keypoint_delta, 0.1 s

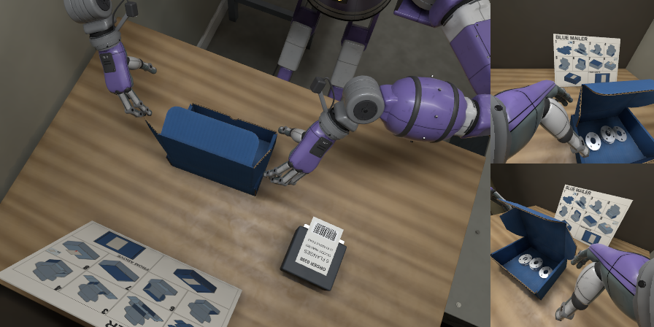R -236 823 432, 42 91 4, -12 10 -99, 91, tips 15 -6 124, 24 100 125, 6 100 125, -10 40 66. L 62 803 270, -54 80 25, 29 -10 95, 90, tips 15 6 125, 21 -99 125, 4 -99 125, -12 -99 122. Base. Camera 1792, -1 96 29, 100 1 0

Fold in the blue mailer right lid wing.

R489500500515495488502496499t500500500i500500500m500500500r500500500 L500500500499501496501500504t500500500i500500500m500501500r500500500 B500500500
